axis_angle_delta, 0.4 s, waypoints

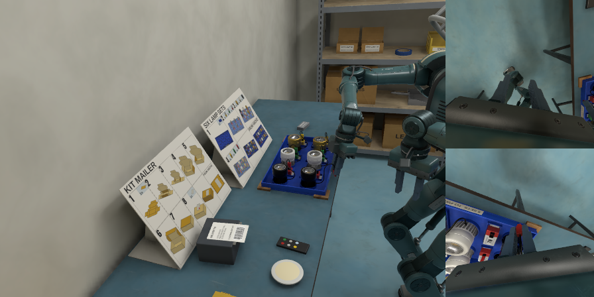R 460 53 876, 21 11 -97, -39 92 2, 12. L 310 335 979, 0 0 -100, 70 -71 0, 39. Base. Camera 656 1213 1605, 16 -87 -47, -99 -13 -10

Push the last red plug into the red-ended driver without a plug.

right position: 2.4 -2.7 1.1; rotation: 0.03 -0.05 1.00 25.2; gripper: 0.0
left position: 0.0 0.0 0.0
base: 0.0 0.0 0.0
